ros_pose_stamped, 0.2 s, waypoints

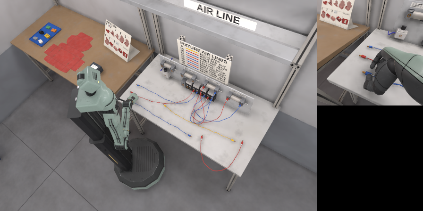R 80 379 19, -35 26 -90, 60 80 0, 12, tips 22 34 129, 23 78 131, 8 52 90, -13 48 80. Base. Camera 609 -826 1925, -12 50 -86, 99 -2 -15
pose: {position: {x: 0.0795, y: 0.3793, z: 0.0189}, orientation: {x: -0.306, y: -0.925, z: -0.070, w: 0.214}}
gripper: {position: 0.0117}
thumb: {thumb_x: 0.0223, thumb_y: 0.0343, thumb_z: 0.1290}
index: {index_x: 0.0233, index_y: 0.0779, index_z: 0.1305}
middle: {middle_x: 0.0083, middle_y: 0.0523, middle_z: 0.0895}
ring: {ring_x: -0.0134, ring_y: 0.0484, ring_z: 0.0800}
base: {forward: 0.0000, left: 0.0000, turn_left: 0.000}

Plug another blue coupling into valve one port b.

pose: {position: {x: 0.0801, y: 0.3793, z: 0.0180}, orientation: {x: -0.306, y: -0.925, z: -0.070, w: 0.214}}
thumb: {thumb_x: 0.0223, thumb_y: 0.0342, thumb_z: 0.1290}
index: {index_x: 0.0233, index_y: 0.0780, index_z: 0.1308}
middle: {middle_x: 0.0083, middle_y: 0.0523, middle_z: 0.0896}
ring: {ring_x: -0.0133, ring_y: 0.0484, ring_z: 0.0801}
base: {forward: 0.0000, left: 0.0000, turn_left: -0.001}
